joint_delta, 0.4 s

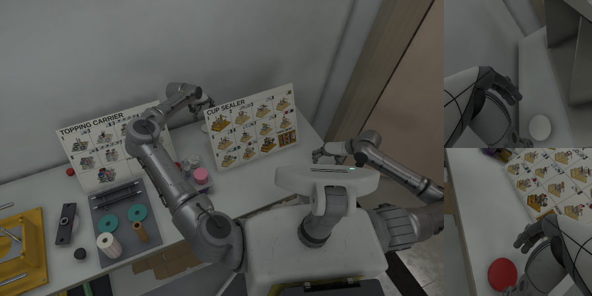R joints 15 64 -26 126 73 -60 -14, 511 -282 53, 1 1 -100, 49 87 1, 66, tips 12 10 134, 26 92 135, 7 92 135, -10 43 71. L joints 83 52 -91 72 119 -39 -30, 789 233 126, 0 -1 -100, -60 80 -1, 66, tips 12 -10 134, 25 -91 135, 7 -92 135, -11 -44 71. Torso joints 654. Base. Camera -190 230 1203, 59 -5 -81, -9 -100 -1

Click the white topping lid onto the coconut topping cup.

R501502500501502499500500t500500500i500499500m500499500r500500500 L426410582338542422303499t500500500i500500500m500500500r500500500 T499 B500500500
